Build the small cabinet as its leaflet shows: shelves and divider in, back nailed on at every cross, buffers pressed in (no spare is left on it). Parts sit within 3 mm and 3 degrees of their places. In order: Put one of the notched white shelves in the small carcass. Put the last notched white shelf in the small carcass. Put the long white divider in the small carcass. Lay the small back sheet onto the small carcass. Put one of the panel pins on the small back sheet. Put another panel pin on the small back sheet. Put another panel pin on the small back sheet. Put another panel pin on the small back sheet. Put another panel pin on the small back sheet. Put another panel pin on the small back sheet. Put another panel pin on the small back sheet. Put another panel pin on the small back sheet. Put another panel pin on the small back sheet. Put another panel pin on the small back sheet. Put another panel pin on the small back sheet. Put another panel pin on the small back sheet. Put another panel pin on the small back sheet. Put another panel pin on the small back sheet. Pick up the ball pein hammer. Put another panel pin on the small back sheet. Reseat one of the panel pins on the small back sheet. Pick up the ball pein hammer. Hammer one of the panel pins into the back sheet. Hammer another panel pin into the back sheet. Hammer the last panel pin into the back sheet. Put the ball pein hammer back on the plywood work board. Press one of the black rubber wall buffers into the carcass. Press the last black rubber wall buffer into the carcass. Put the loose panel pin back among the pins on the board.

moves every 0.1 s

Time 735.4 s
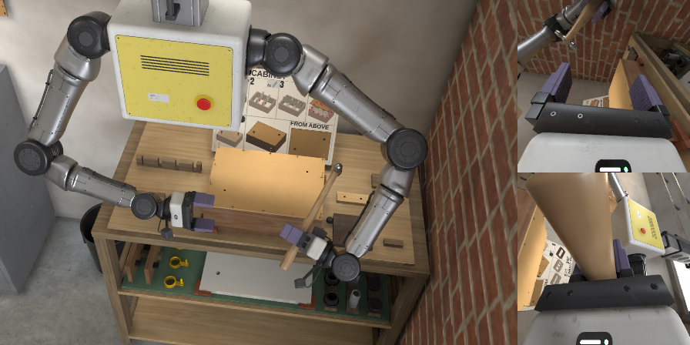C547 R530782472412479544486425436030e600736498 L484798490599501488499600499094e362777520

R504472512
R500495501502501502500
hold
hold
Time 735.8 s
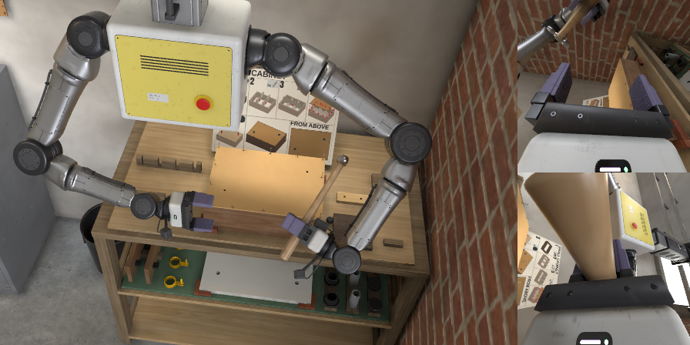C547 R530779474414475544487427433030e603733500 L483798490599501488499600499094e362777520

R497544495481496498500
R494589489460493499500
R491614487448495500500
R492612488450498498500
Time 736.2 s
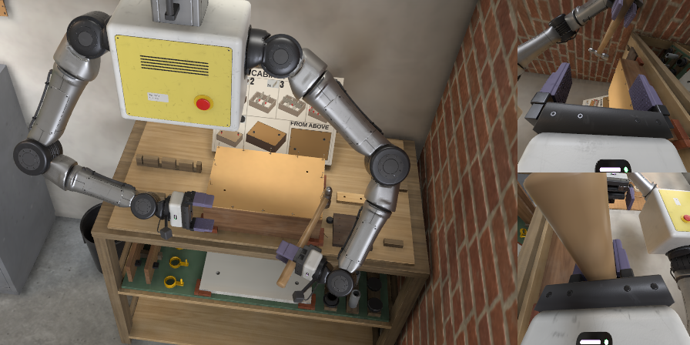C547 R528813470411498545494401484030e592747495 L483798490599501488499600500094e362777520

R496547487481500496500
R499457486521500496500
R506396498545501498500e544449510
R514381521554505499500
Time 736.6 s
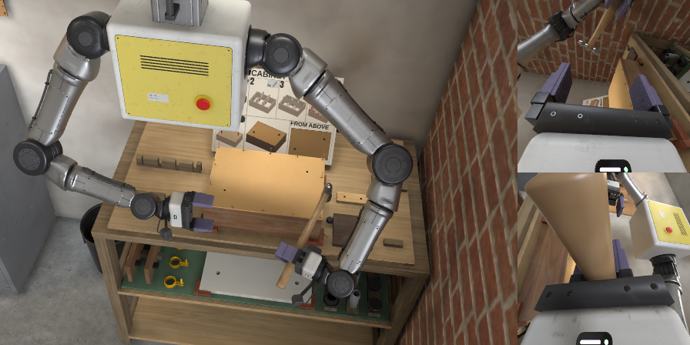C547 R528802466411492544490408463029e593745493 L483798489599501488499600499094e362777520

R513411530542506500500
R507456519521503501500
R500488504
hold
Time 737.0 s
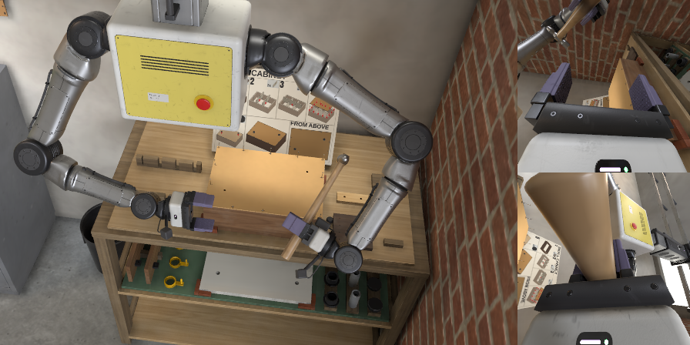C547 R531779474413475543488427433030e603732500 L483798490599501488499600499094e362777520

hold
R499527497489498498500
R495572491468495498500
R491604488454495499500
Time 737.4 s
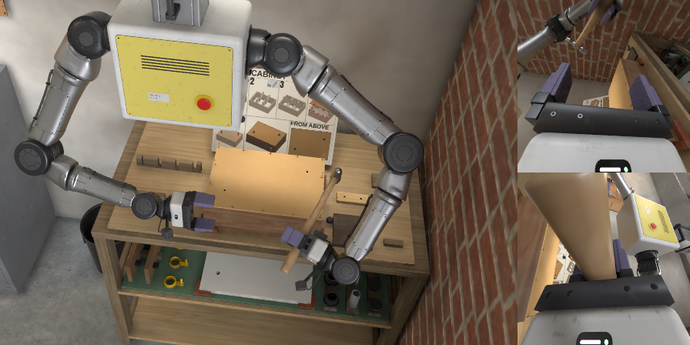C547 R530797471412487545492409459030e599739497 L484798490599501488499600499094e362777520

R490612489451497498500
R493584489464499497500
R497500487504500495500
R501421489532500499500e530464503
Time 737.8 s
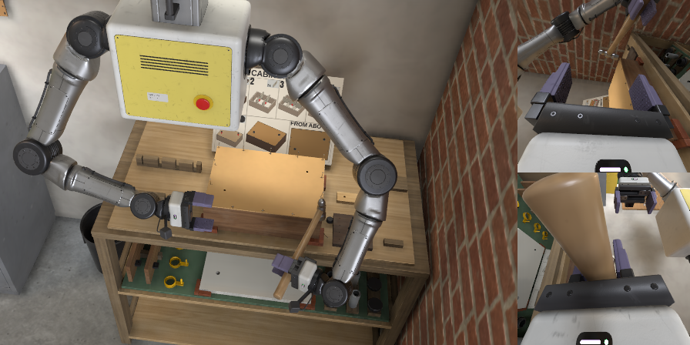C547 R527820468411503545489402484030e585753492 L483798490599501488499600500094e362777520

R510385509548502500500
R514392529549506500500
R510434527532505501500
R503474511
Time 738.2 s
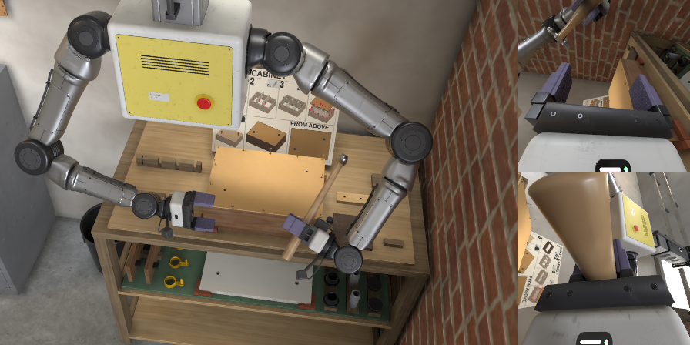C547 R531780474413476543486427433030e603732500 L484798490599501488499600500094e362777520

hold
hold
R498545495481496498500
R494590489460493498500
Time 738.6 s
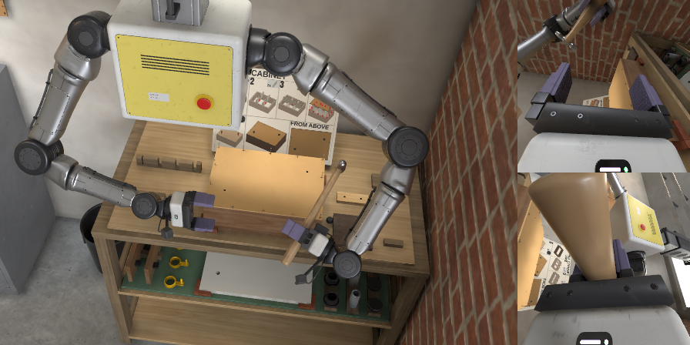C547 R531791473412483544490415448030e601735499 L484798490599501488499600500094e362777520

R490614486449495500500
R491611487451498497500
R496553487479500496500
R498464485519500496500
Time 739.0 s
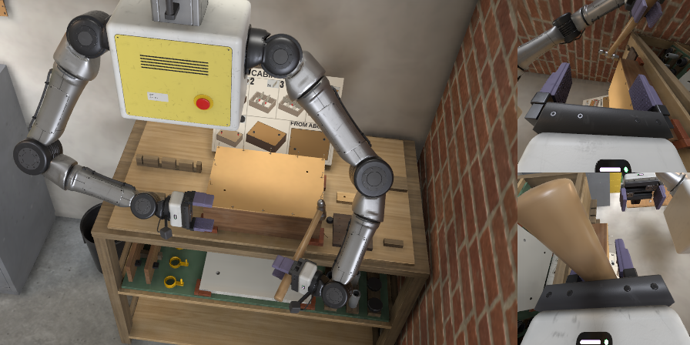C547 R527821467411503545491401488033e583756492 L483798490599501488499600500094e362777520

R504401495543501499500e542453507
R513385519551504499500
R514407532544506499500
R508450523525504500500
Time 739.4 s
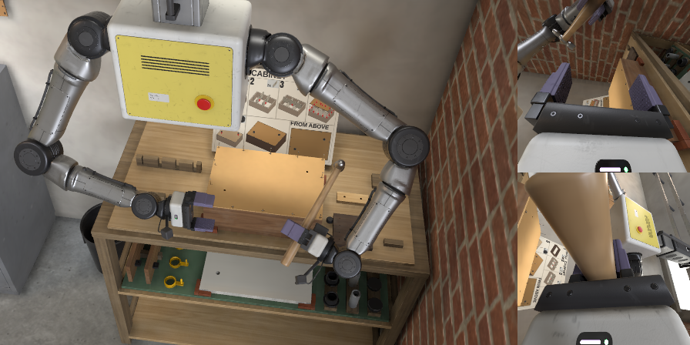C547 R531782474413478543486426434030e601735499 L484798490599501488499600500094e362777520

R501484506
R499498499
hold
R500520498492498498500
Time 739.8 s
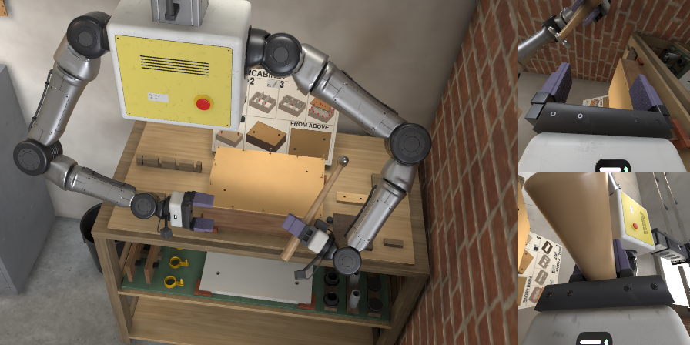C547 R531780474413475544487427433030e602733500 L483798490599501488499600500094e362777520

R496562492472495498500
R491598488456494499500
R490609488452497499500
R492599490458499497500
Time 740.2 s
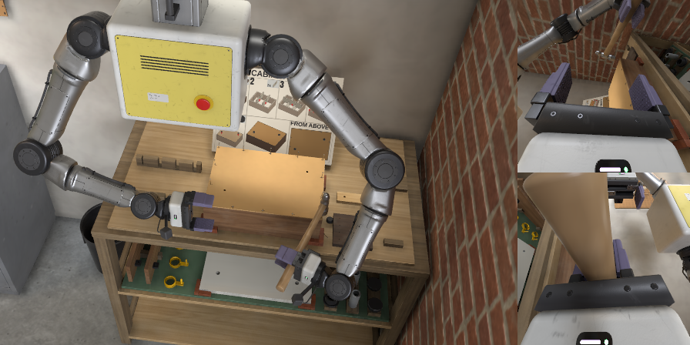C547 R528813470411497545494402481030e589750494 L483798490599501488499600500094e362777520

R496524487493500495500
R498439485525500499500e521474499
R507390501545501501500
R515384526550505500500
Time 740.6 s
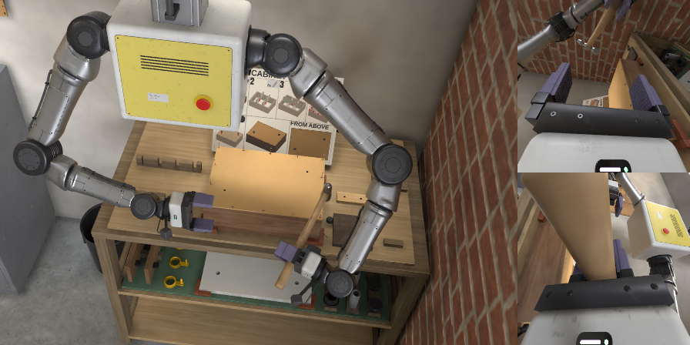C547 R528796468411487544489413451030e593745494 L483798489599501488499600499094e362777520

R514418532538505500500
R507461517518503501500
hold
R498498499
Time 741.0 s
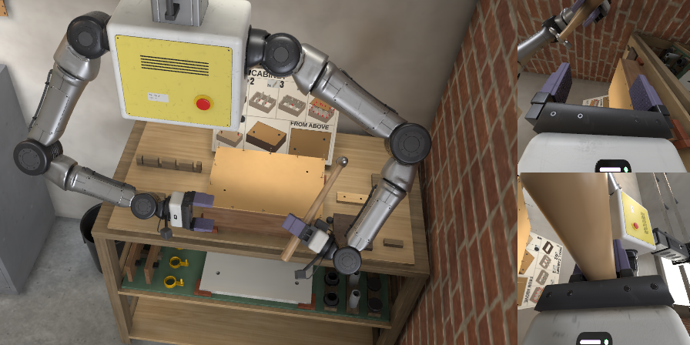C547 R531781474414475544488426434030e602733500 L483798489599501488499600499094e362777520

hold
R501500501501500498500
R499531497487498498500
R495575492466494499500
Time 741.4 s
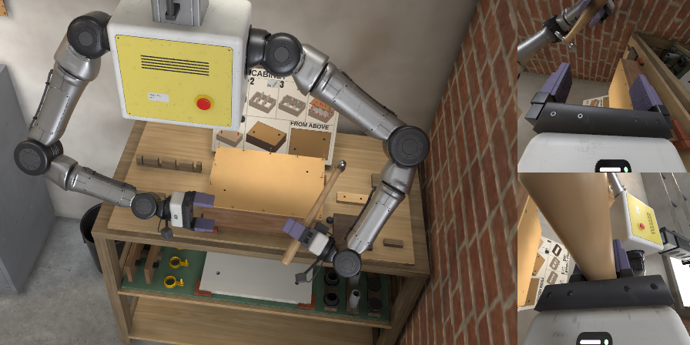C547 R531784474413478544488422439030e601735499 L484798490599501488499600500094e362777520

R491605489453494499500
R490612488450497498500
R493576487468500496500
R496493484507500496500
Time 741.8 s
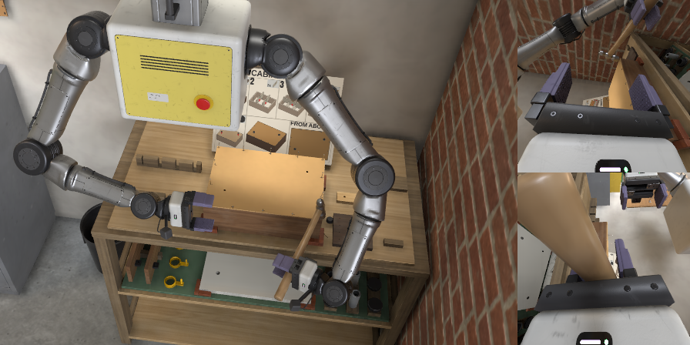C547 R527824469411505545489401490035e584755493 L483798490599501488499600499094e362777520

R501419488532500500500e531463502
R511387510546503501500
R516392532547506500500
R512431530531504501500
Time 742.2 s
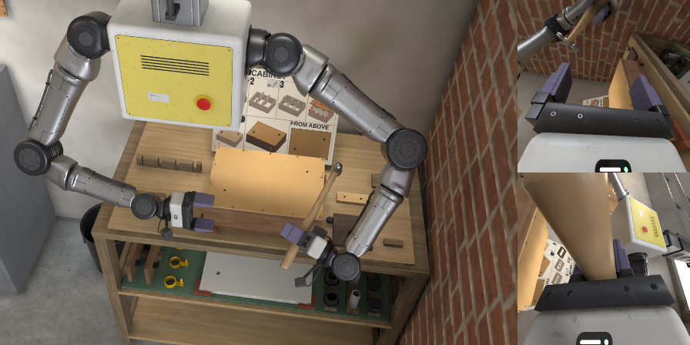C547 R531783474412479544486424436030e600736498 L484798490599501488499600500094e362777520

R505472513513502501500
R500495501
hold
R500506499498499498500
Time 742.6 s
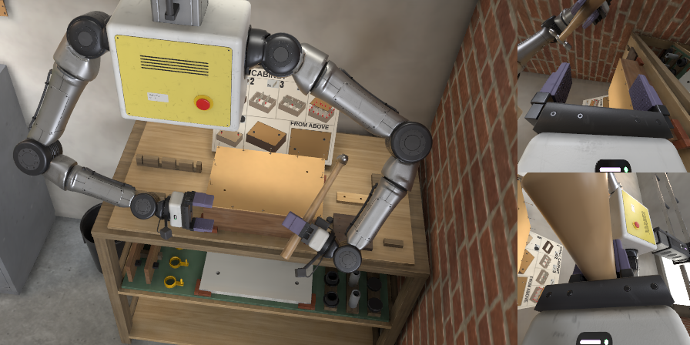C547 R531780475413476544488426434030e603732500 L483798490599501488499600499094e362777520

R499544492480496499500
R495585484461494499500
R490608483452496499500
R489610486451498498500
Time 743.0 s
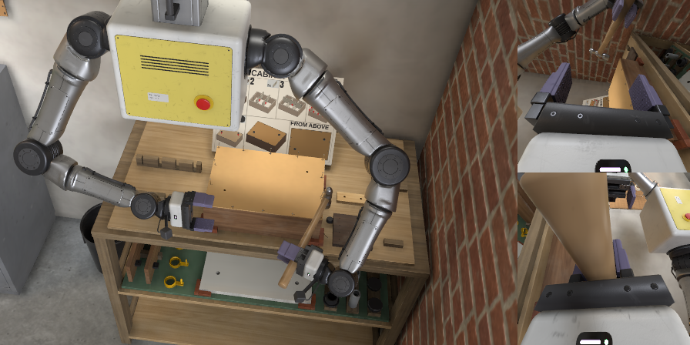C547 R530808471411494545494403475030e592747495 L483798490599501488499600499094e362777520

R492553486479499496500
R496464483518500497500e510486496
R504401494542501499500
R515385522551504499500
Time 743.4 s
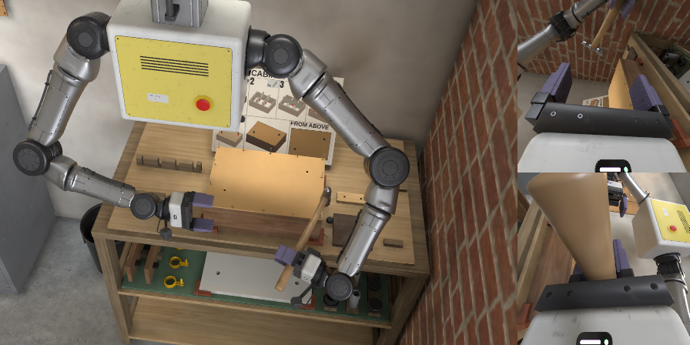C547 R528799467411489545490410458030e591747493 L483798489599501488499600499094e362777520

R517406536543506499500
R510450525524504500500
R502484507508501501500
hold
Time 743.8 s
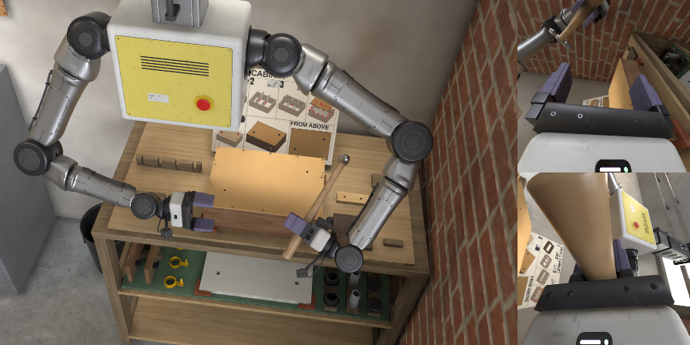C547 R532780475413476543488426434030e603732500 L483798489599501488499600499094e362777520

hold
R496544494481497499500
R491589486460494499500
R487613483449495500500
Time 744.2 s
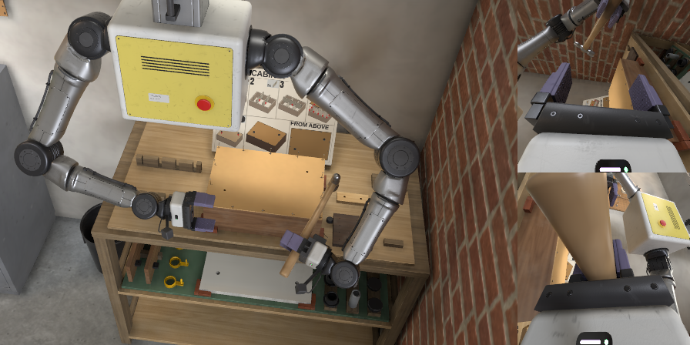C547 R531797472412486545493410457030e597742497 L484798490599501488499600500094e362777520

R489611485450498498500
R495553485479500496500
R497464482518500496500e508485495
R505402493542500498500
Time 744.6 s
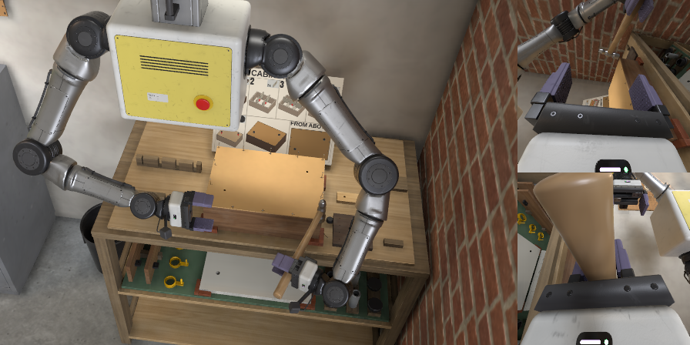C547 R527816466411500545491402482031e586753492 L483798490599501488499600500094e362777520

R514388519549504499500
R517408535543506499500
R510448525525504500500
R503481508509501501500
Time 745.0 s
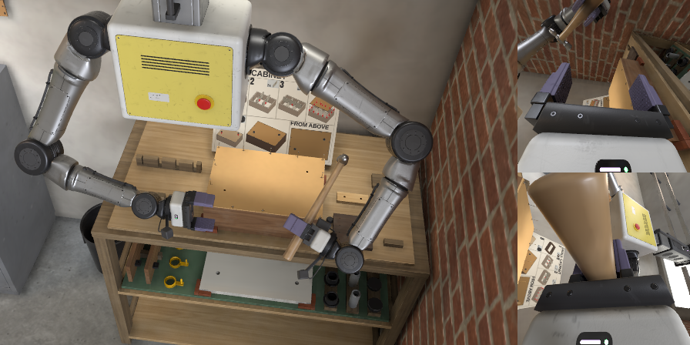C547 R532781474413477543487426434030e603732500 L484798490599501488499600500094e362777520

R499498500
hold
R500517498494499498500
R496558491475496498500
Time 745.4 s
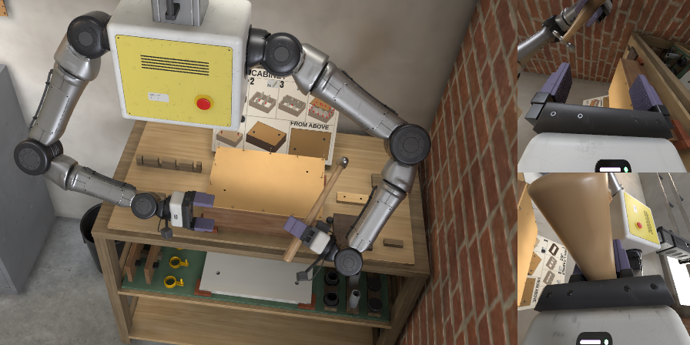C547 R532785474413479544489420441030e602734499 L484798490599501488499600500094e362777520

R491595485457494499500
R488610485451496499500
R490600486456499497500
R494527484491500496500
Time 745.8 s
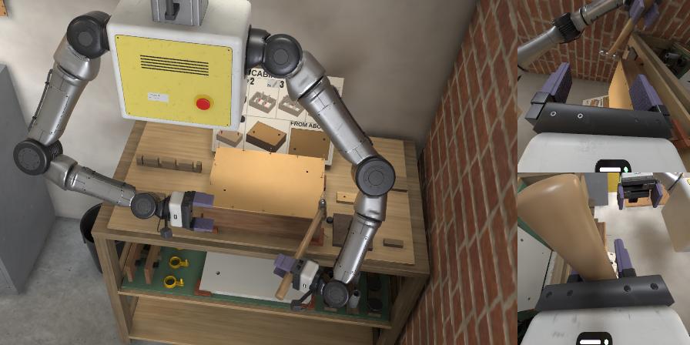C547 R528825468411506545491401494037e584755492 L483798490599501488499600500094e362777520

R497443481523499499500e519476497
R507395499542501500500
R518387528549505500500
R519413538540505500500
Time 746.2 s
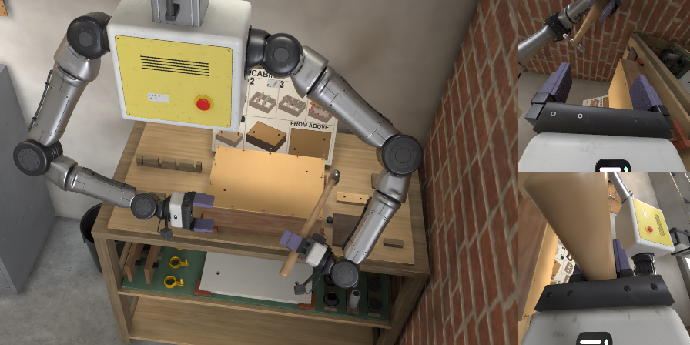C547 R530791469412484544489415448030e598739496 L483798489599501488499600499094e362777520

R511455523521503500500
R502487505
hold
R499499500
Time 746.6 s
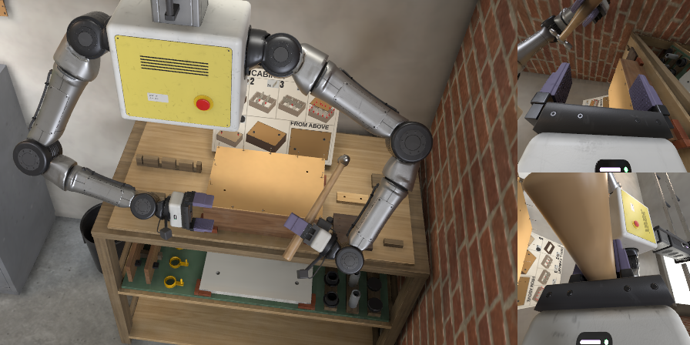C547 R532780474413475544489425435030e603732500 L483798489599501488499600499094e362777520

R499524498491498498500
R496567490470495499500
R492600484455495500500
R489609484452497499500
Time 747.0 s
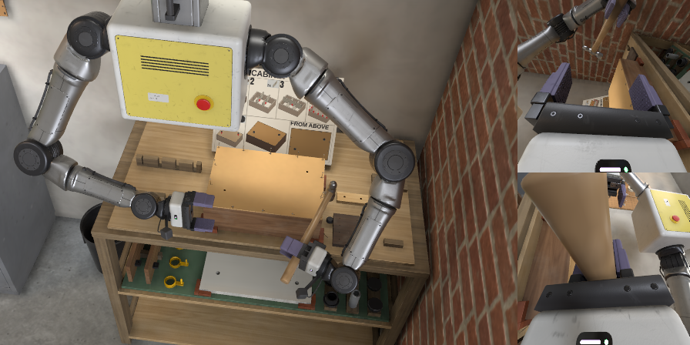C547 R531803471411490545494405468030e594744495 L484798490599501488499600499094e362777520

R491592485460499497500
R494517484496499495500e486512492
R497436482526499499500
R508394502543501500500
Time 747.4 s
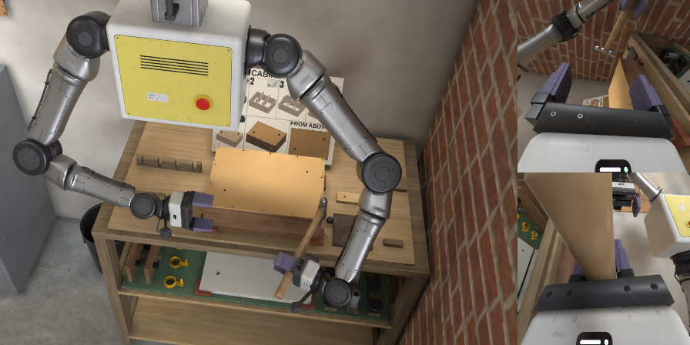C547 R527807464411494544491405470030e587751492 L483798490599501488499600500094e362777520

R519390529547505500500
R519417539537505500500
R510456523519503501500
R502487506
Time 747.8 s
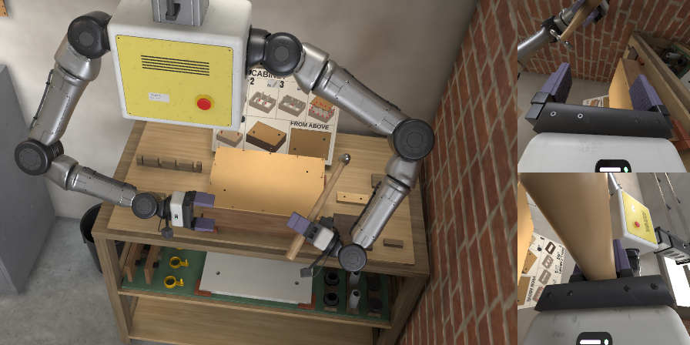C547 R534780475413476543489424435030e604731501 L484798490599501488499600500094e362777520

hold
hold
R496544494481497498500
R491589487460494499500
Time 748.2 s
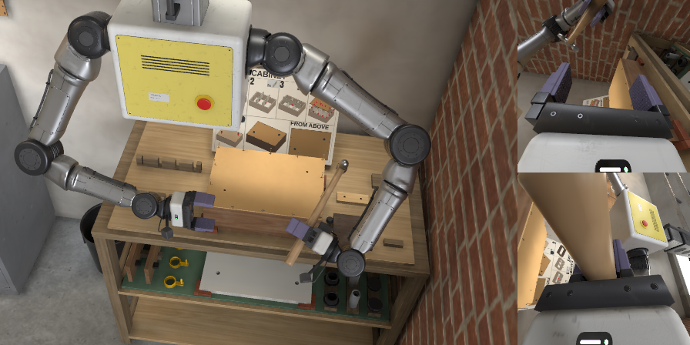C547 R533791473412483545491413451030e602734499 L484798490599501488499600500094e362777520

R486613485450495500500
R487610487452498498500e450560487
R492560486476500496500
R494476482513500497500
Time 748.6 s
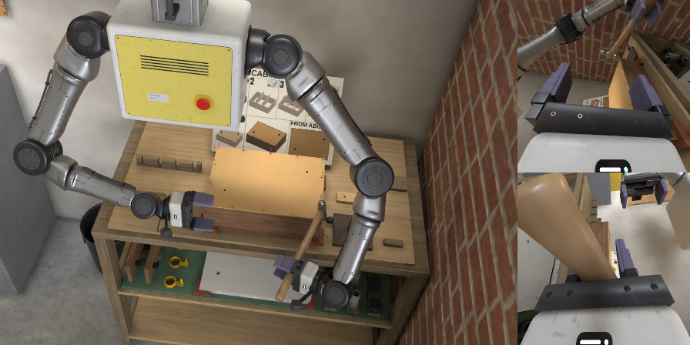C547 R528822468411504546492401494035e584756493 L483798490599501488499600500094e362777520

R501410488538500499500
R514390514546503499500
R522399537545505499500
R517437533530504500500
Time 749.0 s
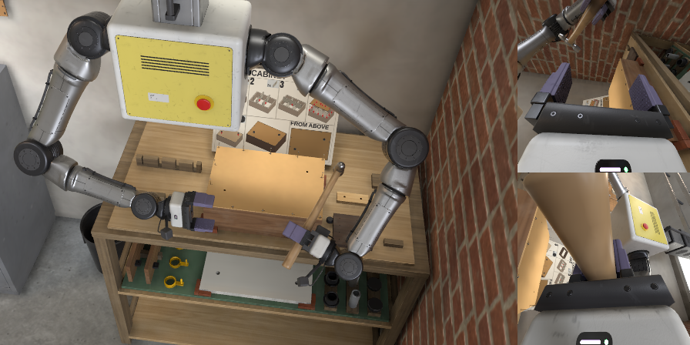C547 R533782474412479543489422439030e601735498 L484798490599501488499600500094e362777520

R507474514
hold
hold
R495544493481497499500
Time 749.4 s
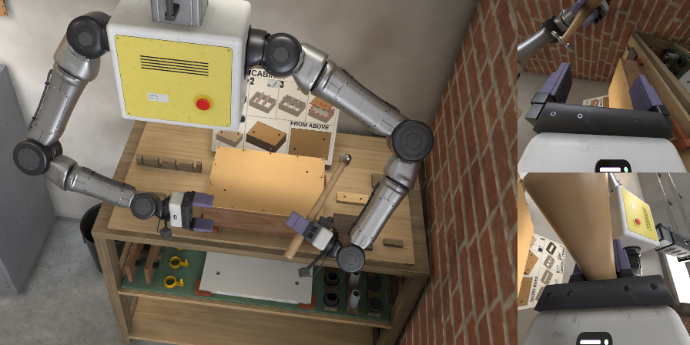C547 R533781475413476544490422438030e604731501 L483798490599501488499600500094e362777520

R489589486460494499500
R483613482449495500500
R485610484451497498500e449560486
R492553483478499496500
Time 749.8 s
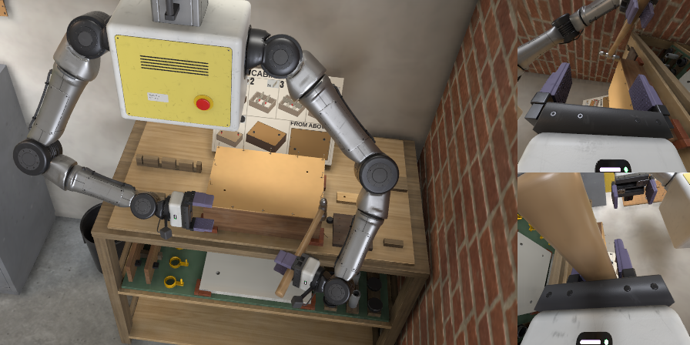C547 R528823469411504545494400498038e586753494 L483798490599501488499600499094e362777520

R497465481517500496500
R505403490540501499500
R516388519546503500500
R521401541544505499500
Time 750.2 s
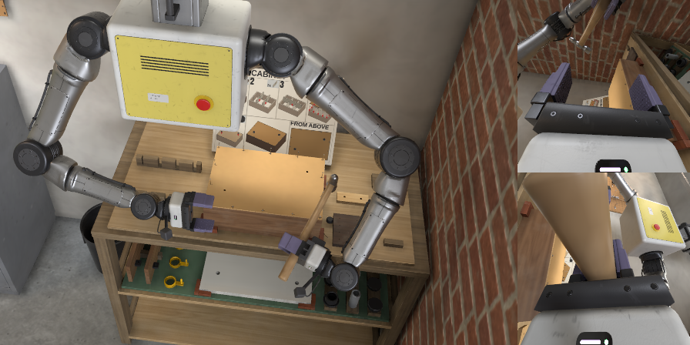C547 R530788470412483544491414450030e597740495 L483798489599501488499600499094e362777520

R515440533528504500500
R505477512
hold
hold
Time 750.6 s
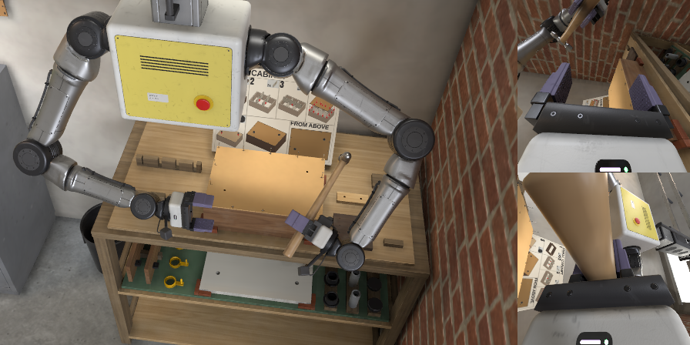C547 R533778475413475544491422438030e604730501 L483798489599501488499600499094e362777520

R495545493481497498500
R489590485460494499500
R484613481449495500500e455564481
R485612483451497498500
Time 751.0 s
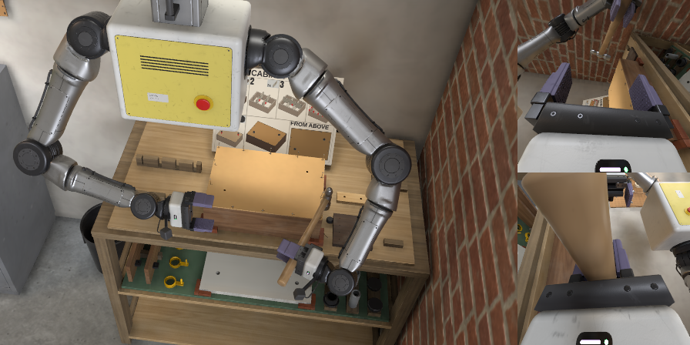C547 R529807471411493545497402481030e593746495 L483798489599501488499600499094e362777520

R492554483479499496500
R497463478518500496500
R507403491541501499500
R519391522547504500500
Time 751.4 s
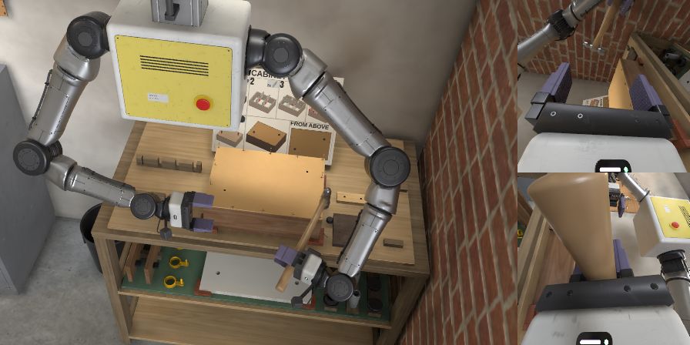C547 R528797465411489545493407464030e591746492 L483798489599501488499600499094e362777520

R523406545542506500500
R515442535526504500500
hold
R500496499
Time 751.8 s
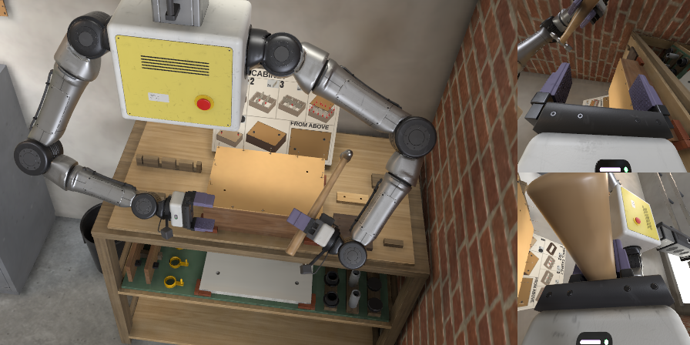C547 R533778476413476544491422439030e605729501 L483798490599501488499600499094e362777520

hold
R499509499497499498500
R493549490479496499500
R486589481460494499500e467551482
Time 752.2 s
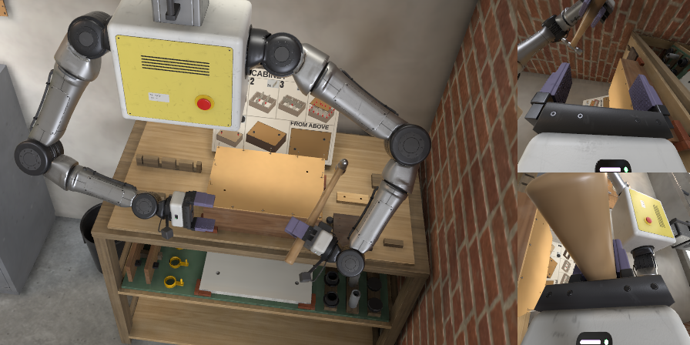C547 R533785474413481544493414449030e602734499 L484798490599501488499600500094e362777520

R483608479452495499500
R485609481453498498500
R491550481481500496500
R496462477518500497500
